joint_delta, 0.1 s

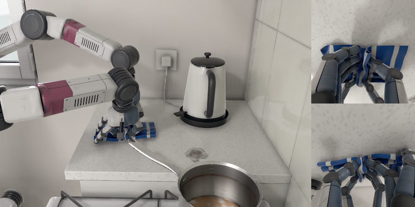R joints 116 6 77 45 127 76 29, 724 20 928, -6 42 -90, -99 -10 2, 11, tips 0 -17 143, 23 87 141, 0 11 144, -23 83 142. L joints 137 -7 19 51 -13 -71 -156, 723 93 927, -2 0 -100, 100 7 -2, 14, tips 0 16 143, 23 -17 145, 0 -16 145, -23 -17 145. Torso joints 120. Camera 843 -807 1416, -2 91 -41, 100 2 0

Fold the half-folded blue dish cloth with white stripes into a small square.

R498500499501499499499502t500500501i500504497m500503501r500508495 L499500500500499503499499t500499500i500500500m500500500r500500500 T499
